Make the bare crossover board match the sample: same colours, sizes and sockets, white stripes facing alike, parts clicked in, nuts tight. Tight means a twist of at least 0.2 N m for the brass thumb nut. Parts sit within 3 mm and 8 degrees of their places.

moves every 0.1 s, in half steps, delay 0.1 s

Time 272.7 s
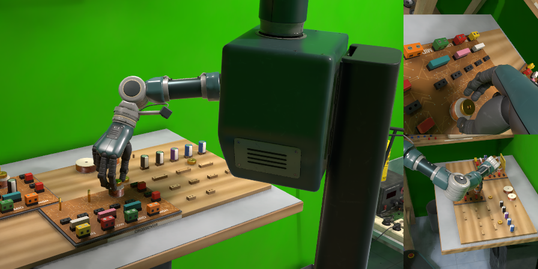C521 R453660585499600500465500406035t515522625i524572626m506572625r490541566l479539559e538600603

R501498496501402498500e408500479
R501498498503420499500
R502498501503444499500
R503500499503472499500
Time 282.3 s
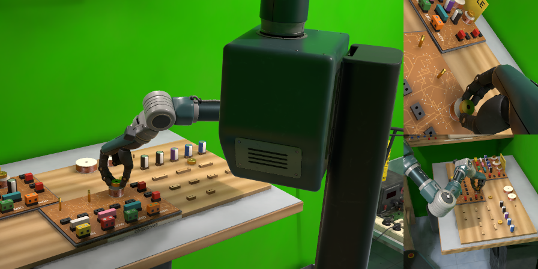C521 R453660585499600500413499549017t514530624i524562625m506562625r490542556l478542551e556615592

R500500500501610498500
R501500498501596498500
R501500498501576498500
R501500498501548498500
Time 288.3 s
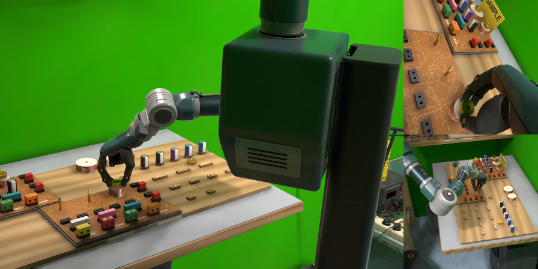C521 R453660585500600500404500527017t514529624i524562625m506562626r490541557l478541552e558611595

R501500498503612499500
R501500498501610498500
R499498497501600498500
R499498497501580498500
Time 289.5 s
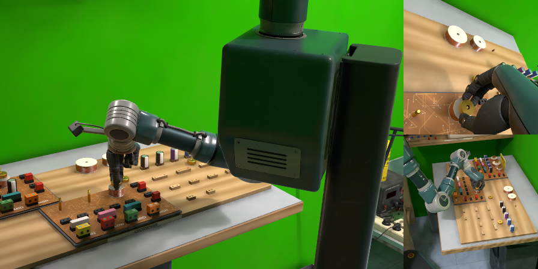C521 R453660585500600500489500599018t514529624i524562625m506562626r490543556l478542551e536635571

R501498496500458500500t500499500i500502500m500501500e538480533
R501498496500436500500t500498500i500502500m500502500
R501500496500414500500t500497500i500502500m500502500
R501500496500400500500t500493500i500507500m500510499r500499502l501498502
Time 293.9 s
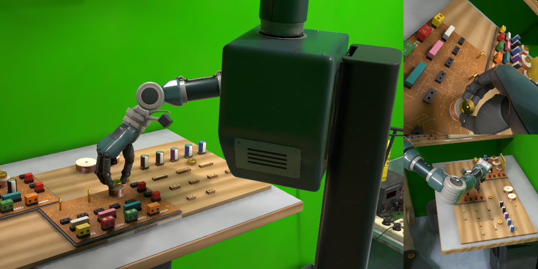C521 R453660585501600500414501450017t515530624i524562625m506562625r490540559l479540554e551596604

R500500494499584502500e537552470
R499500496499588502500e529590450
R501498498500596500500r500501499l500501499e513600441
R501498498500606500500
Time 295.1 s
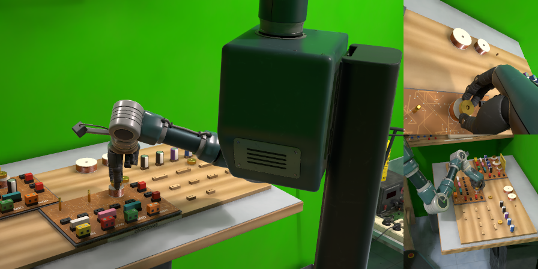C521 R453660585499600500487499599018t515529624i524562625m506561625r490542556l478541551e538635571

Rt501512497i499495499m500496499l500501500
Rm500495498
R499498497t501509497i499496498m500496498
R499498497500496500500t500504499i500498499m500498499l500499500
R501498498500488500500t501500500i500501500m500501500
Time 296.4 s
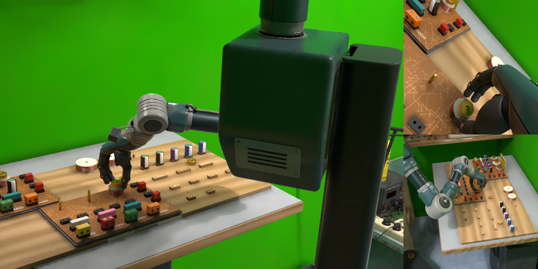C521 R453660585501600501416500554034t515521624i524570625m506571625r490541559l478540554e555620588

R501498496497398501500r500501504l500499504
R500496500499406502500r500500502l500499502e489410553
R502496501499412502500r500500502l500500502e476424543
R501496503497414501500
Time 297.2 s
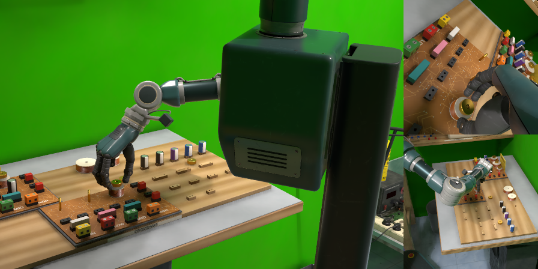C521 R453661586500600501428501431035t515522624i524571625m506572625r490541566l478539560e549599603

R499498496498392499500
R501498498500392500500e397502486
R503498497501396498500
R503496499503412499500
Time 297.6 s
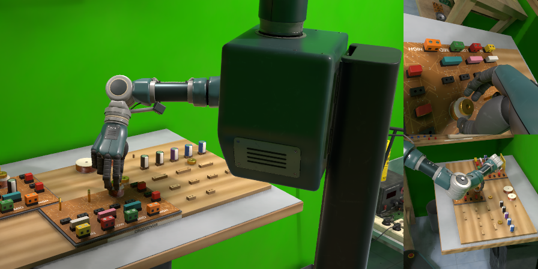C521 R453661585499600500495500400035t515522624i524571625m506572625r490541566l478539560e530603600

R503498497501432498500
R503498499501462498500
hold
R501500498503498499500
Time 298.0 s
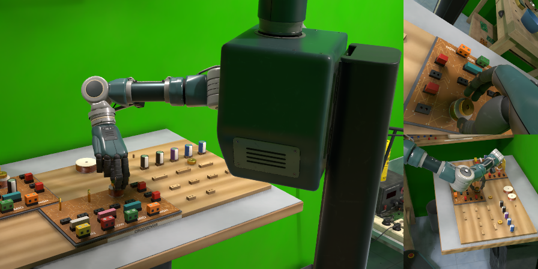C521 R453660585500600499543499410035t515522624i524571625m506572625r490541566l478539560e518603597

hold
R501498496
Rt500503500i500498500m500497500
R503498497500504500500t500505500i500496500m500495500
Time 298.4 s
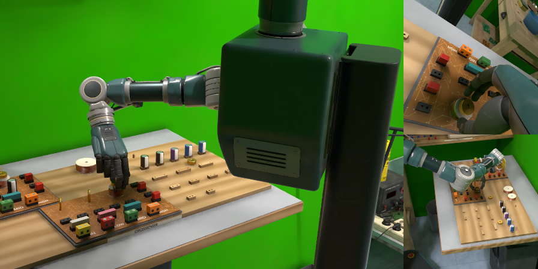C521 R453660585500600500543500410035t515522624i524571625m506572625r490541566l478539560e518603597

R503500497500508500500m500495500
R503500497500508500500t500504500i500496500m500495500
R501500496500506500500t500504500i500496500m500495500
R501498498500504500500t500504500i500496500m500495500
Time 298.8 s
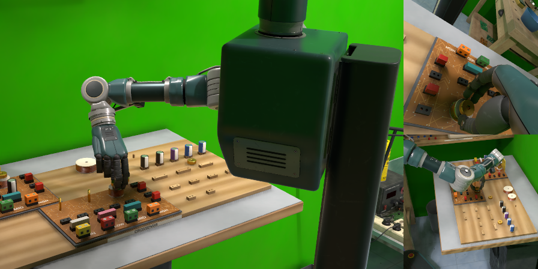C521 R453660585500600500540500408025t515526624i524567625m506566625r490541566l478539560e519603597

R501498498500506500500t500499500i500496500m500495500
R501498498502508501500i500496501m500499500
R501498498502510501500t500504499i499499500m500497499
R501500498499522502500t501512497i499497498m500494497r500500498l501500498e516496507
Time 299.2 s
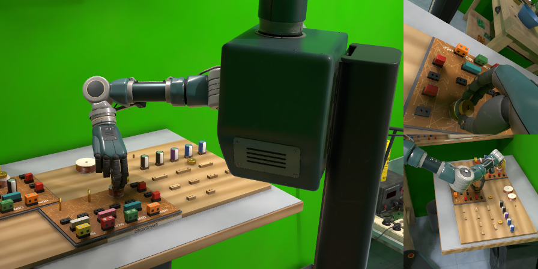C521 R453660585500600500536500407022t515526625i524563626m506563626r490541566l478539560e520603597

R501500498499540502500t501519495i498493497m500491496r500500497
R503500499500560500500t502519495i499491497m500490496l501500497
R501498496500578500500t502518495r500500497l501500497
R501498496500594500500r500500497
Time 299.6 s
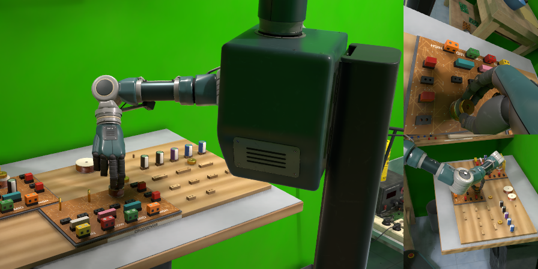C521 R453660585500600500511500401018t514529624i524563625m506562625r490540563l479539558e526602599

R501498498499604502500i498493498l500500498
R501498498501608503500r500500497l500500498e595470518
R501498498501608503500
R501500498499600502500r500501497l500501498
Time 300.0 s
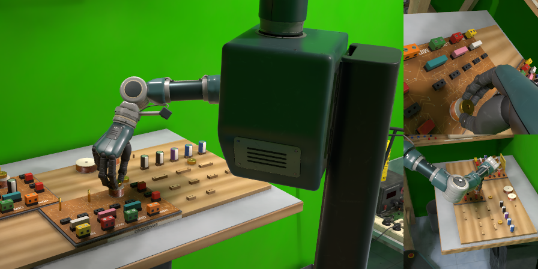C521 R453660585500600500444501417018t514530624i524563625m506562626r490540560l479539555e544600603

R501500496499590502500
R501498496500584500500e540508492
R500498494500584500500r500501498l500501498e538552473
R500500494500588500500e531588451
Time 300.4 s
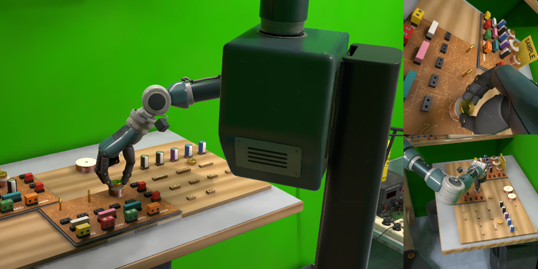C521 R453660585500600500405501469018t514529624i523563625m506562626r490541558l479540553e555595604

R501498496502596501500e513600439
R501498498502606501500t504518495r499502499l500501500
R501498498502610501500
R501498498500612500500
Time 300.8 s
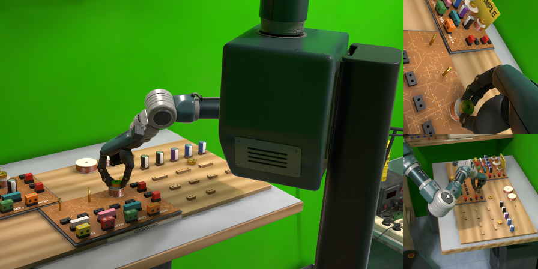C521 R453660585500600500406500535018t514529624i523562625m506562626r490542556l478541551e558614593

R499498497500612500500
R499498497501608498500
R499498496501592498500
R499498496501572498500e433528455
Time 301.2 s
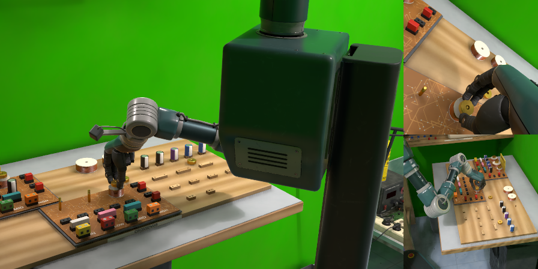C521 R453660585499600500457500590018t515529624i523562625m506562626r489543556l478542551e545632577

R501498496501542498500
hold
hold
R501498496501494498500t503515496i500495499m499493497
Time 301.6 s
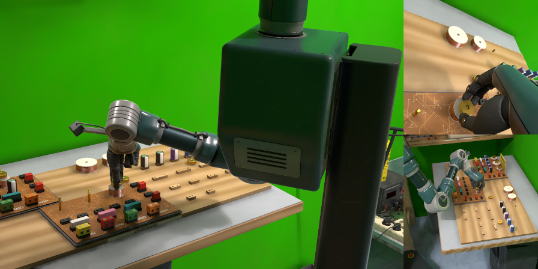C521 R453660585499600500490500599018t515529624i523562625m506562626r489543556l478542551e536635570

R501498496501486498500t501506499i500498500m500497499
R501498496500468500500t500499500i499500500m500501500
R501498498500448500500t499498500i499501500
R501498498500420500500t499498500i500502500m500502500
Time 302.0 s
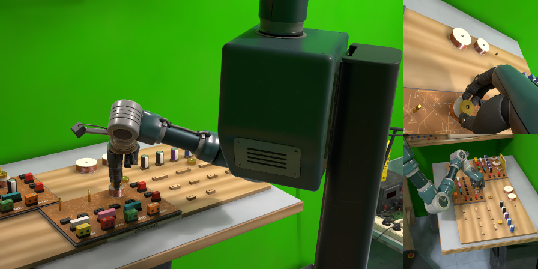C521 R453660585500600501479499598020t515528625i524563626m506563626r489543556l478542551e539634572

R501500498500396500500t500498500m500502500e584434578
R501500496500382500500t500496500i500505500m500506500r500499501l500500501
R503500497498380499500t500494500i500506500m500508500r500498504l501498503
R501498496498386499500t500496500r500499503l501497504
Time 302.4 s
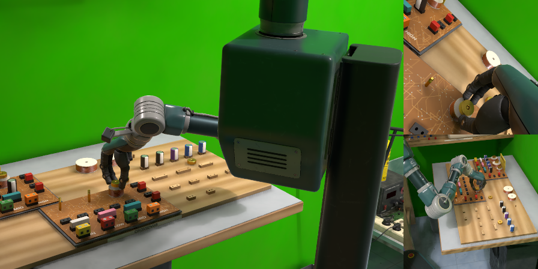C521 R453660585501600501422500563026t515525625i523566626m506566626r490543556l478542551e553623586

R499498496497390501500i500503500r500498506l500499504e516388573
R499496496497400501500r500499504l500500502e493386567
R501496503499414502500r500500504l500500502e479406550
R503498503499420502500r500500502l501500502
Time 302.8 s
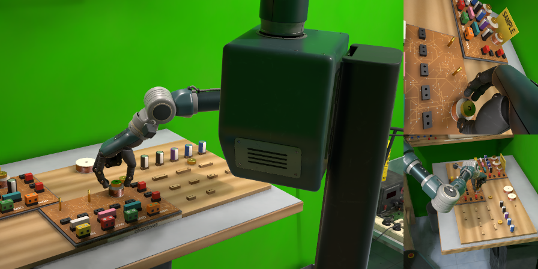C521 R453660584501600501400501490035t515521625i523571626m506572626r490541562l478540556e557601601

R502500501497418501500r500500502
R501500496498412499500r500500502l501500502
R499498496498406499500r500500502
R501498496500394500500
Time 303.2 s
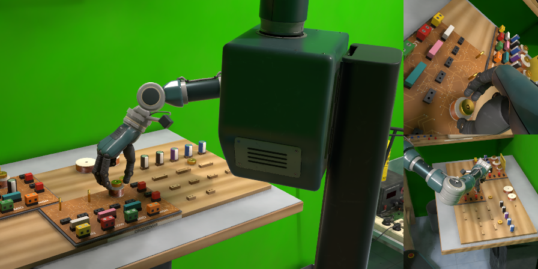C521 R453660585500600501422501437036t515521625i523571626m506572626r490541565l478540558e550597603

R501498496500386500500t500501500l500499501
R501498496501380498500
R501496496501386498500
R501496498501408498500
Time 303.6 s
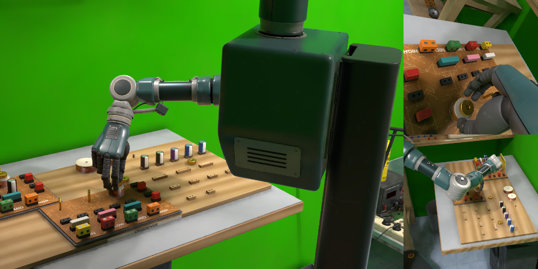C521 R453660585499600500489500401035t515522625i523571626m506572626r490541566l478539559e532603600

R503498499501436498500
R504498499503466499500
hold
hold
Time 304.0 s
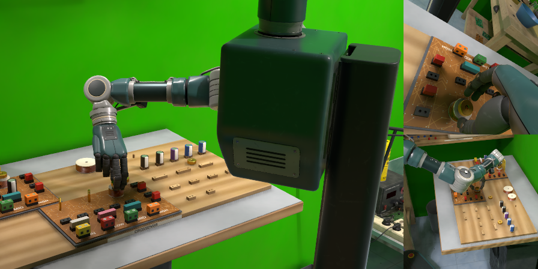C521 R453660585499600499537500407035t515522625i523571626m506572626r490541566l478539560e520603597

hold
hold
R501500496501504498500t500502500i500498500m500498500
R501502496501508498500t500506500i500494500m500494500
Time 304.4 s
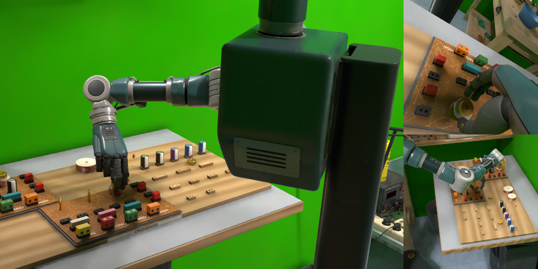C521 R453660585500600500537500407035t515522625i523571626m506572626r490541566l478539560e520603597

R501500496500508500500
R501500496500506500500t500506500i500494500m500494500
R501498496500506500500t500501500i500494500m500493500
R501498496500506500500i500494499m500494499
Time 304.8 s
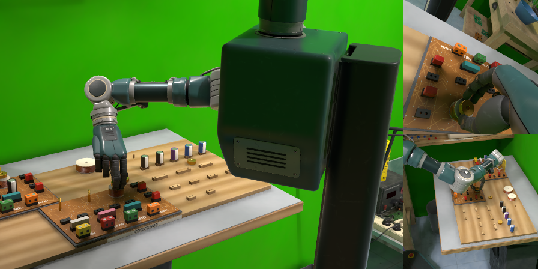C521 R453660585500600500532500405023t515527625i523565626m506565626r490541566l478539560e521603597

R501498496499506502500i500494499m500493499e504494506
R501498498499510502500t501507498i500497499m500498498
R500498500502524501500t502515496i499496499m500496498r500500498l501501498
R503500499500540500500t502521494i499492498m500493497r500500497
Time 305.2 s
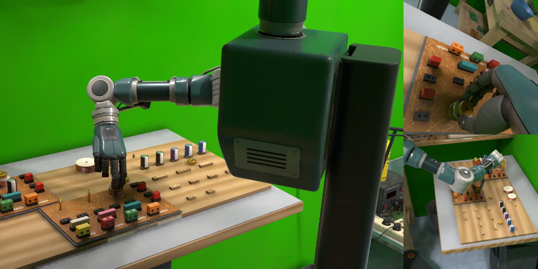C521 R453660585500600500526500404020t515527625i524562626m506561625r490541566l478539559e522603598

R503500497500560500500t502520494i498490497m500491497l501501497
R501500496500578500500m500491496r500500497
R501500496500596500500r500500497l501500498
R501500498501608503500t504520494l500500498
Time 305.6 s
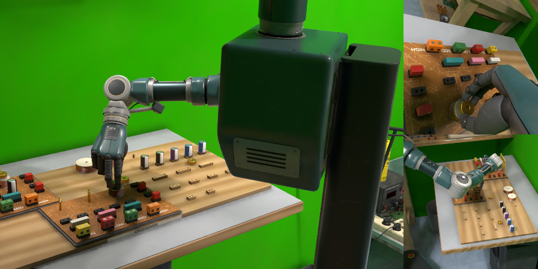C521 R453660585500600500480500402018t513528624i524561626m507561625r490541562l479540556e532603600

R501500498501606503500r500500497l500500498e589470516
R501500498499600502500
R501500498500594500500t505520494r500501497l500501498
R501500496500588500500e546488500
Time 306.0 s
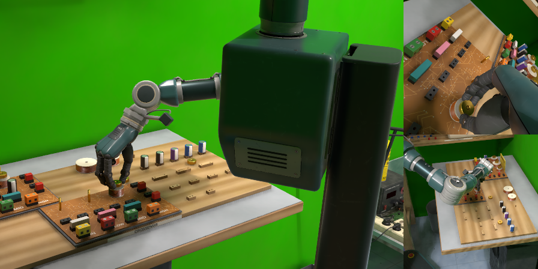C521 R453660585500600500420500440017t513529624i524561626m507561625r490541559l479540554e549598603

R502500494502586501500e541524484
R500500494501588503500r500501498l500501498e536570461
R502500494502596501500e524600440
R501500496500604500500
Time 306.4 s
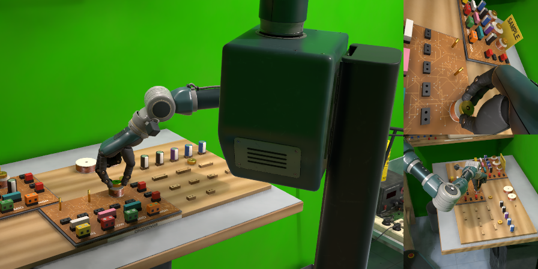C521 R453660585500600500400500498017t514529624i524561626m507561625r490542557l478541552e557602600

R501500496502612501500e479606424
R501500496502614501500
R501500498502616501500
R501500496501606498500
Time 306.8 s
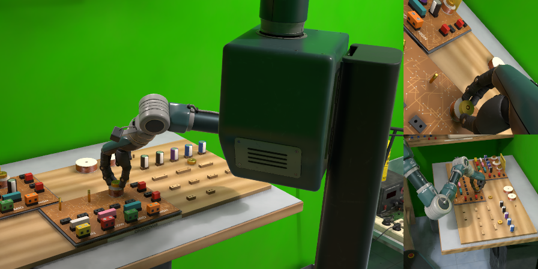C521 R453660585499600500427500568018t514529624i524561626m507562625r490542556l478542551e554623586

R501500496501594498500
R501500496501576498500t506519494i498490496r500501499
R501498496503562499500
R502498494501540496500e457510476
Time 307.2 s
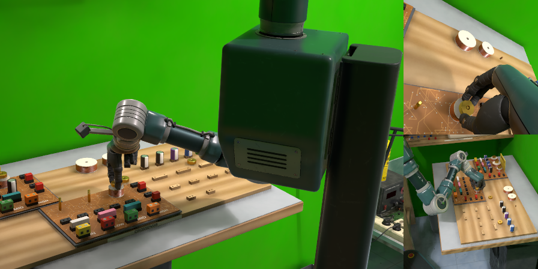C521 R453660585499600500480500598017t514529624i524561625m507562625r490542556l478542551e540635571

R500498494501520498500
hold
hold
R499498496501496498500t504513497i499492498m499493498
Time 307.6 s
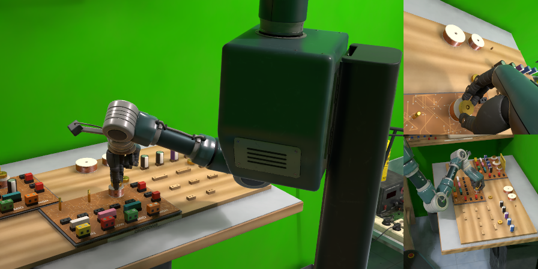C521 R453660585499600500494500600017t515529624i524562625m507562625r490543556l478542551e535637568

R501498496501494498500t501504499i500498499m500498499
R501496496501492498500t500499500i500501500m500501500
R501496496500492500500t500499500
R501494496500492500500t500498500i499501500m500502500
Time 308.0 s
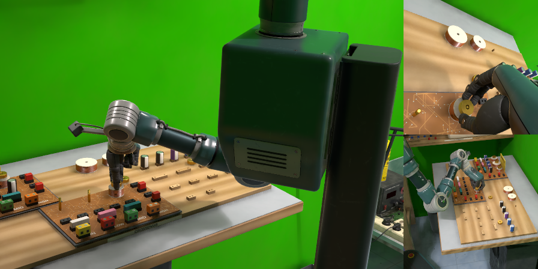C521 R453660585500600501489499599021t514528624i524563626m507563626r490543556l478542551e535637568

R501492496500486500500t500498500i500502500m500502500
R501488498500464500500t500494500i500507500m500507500r500499502l500499501
R503486499500438500500i500508499m500508499r500498504l500499504
R504486501500422500500i500506500l501497504e568456562
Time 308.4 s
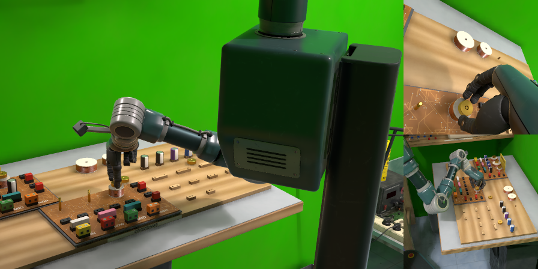C521 R453659585500600500471500596029t514524624i524568626m507568626r490542557l478541551e538635571

R504486501500418500500i500502500m500502500r500499506l501499505e571446567
R503484499500418500500e563438565
R501484496500426500500r500500504l500500503e553438557
R501486498499452502500e534458536
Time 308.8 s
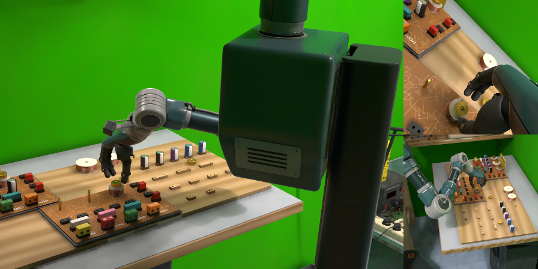C521 R454656585500600501424500565035t514522624i524572626m507572625r490541563l479540557e551626583

Rr500500502l500500502e516482516
Rr500500502
hold
R501500498500500500500
